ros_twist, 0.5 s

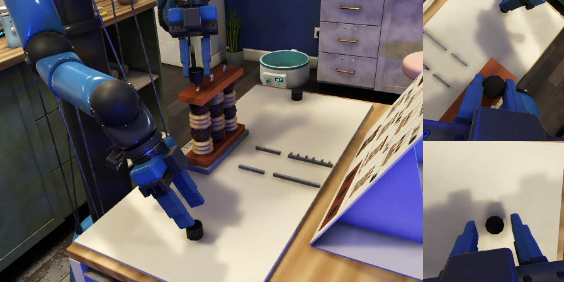R 656 -241 66, 41 23 -88, 50 -87 0, 48. L 496 -58 225, 34 -33 -88, -70 -71 0, 30. Base. Camera 1149 -620 559, -64 58 -50, 70 71 -7

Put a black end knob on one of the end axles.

right_twist: {linear: {x: 0.000, y: 0.000, z: 0.000}, angular: {x: 0.00, y: 0.00, z: 0.00}}
right_gripper: {position: 0.048}
left_twist: {linear: {x: 0.003, y: -0.003, z: -0.026}, angular: {x: 0.00, y: 0.00, z: 0.00}}
left_gripper: {position: 0.001}
cmd_vel: {linear: {x: 0.000, y: 0.000}, angular: {z: 0.000}}
